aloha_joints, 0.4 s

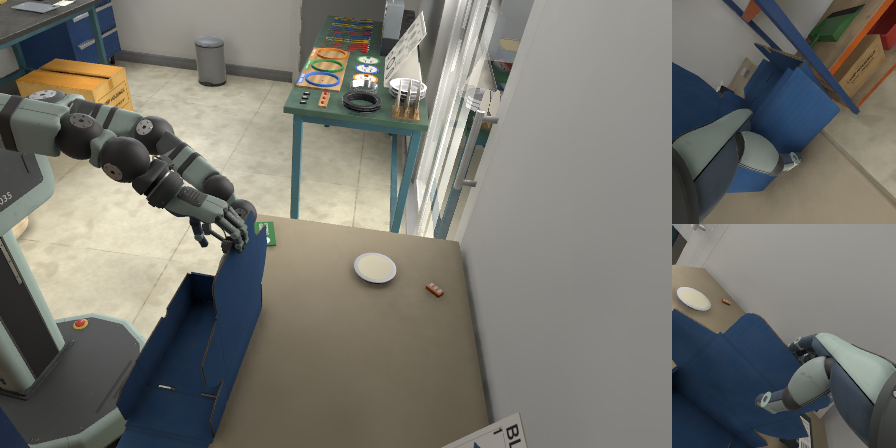R joints 148 2 19 80 18 -16 -6, 662 -123 1105, 27 1 -96, 96 5 27, 60, tips 12 3 104, 18 76 105, 3 76 105, -11 76 103. L joints 96 -2 53 38 24 -51 -101, 612 -30 834, 1 -1 -100, -6 100 -1, 13, tips 13 -27 104, 18 -51 104, 3 -54 104, -10 -54 101. Torso joints 654. Base. Camera 928 -666 1628, -10 78 -62, 98 20 9
[1.675, -0.027, 0.921, 0.665, 0.419, -0.882, -1.771, 0.16, 0.013, -0.027, 0.104, 0.018, -0.051, 0.104, 0.003, -0.054, 0.104, -0.010, -0.054, 0.101, 2.586, 0.027, 0.337, 1.391, 0.315, -0.274, -0.109, 0.74, 0.012, 0.003, 0.104, 0.018, 0.076, 0.105, 0.003, 0.076, 0.105, -0.011, 0.076, 0.103, 0.654, 0.000, 0.000, 0.000]

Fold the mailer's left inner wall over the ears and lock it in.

[1.623, -0.056, 0.892, 0.600, 0.401, -0.903, -1.771, 0.23, 0.013, -0.029, 0.103, 0.018, -0.063, 0.107, 0.003, -0.057, 0.106, -0.010, -0.054, 0.101, 2.572, 0.024, 0.334, 1.369, 0.313, -0.285, -0.113, 0.75, 0.012, 0.003, 0.104, 0.018, 0.075, 0.105, 0.003, 0.076, 0.105, -0.011, 0.076, 0.103, 0.653, 0.000, 0.000, 0.000]
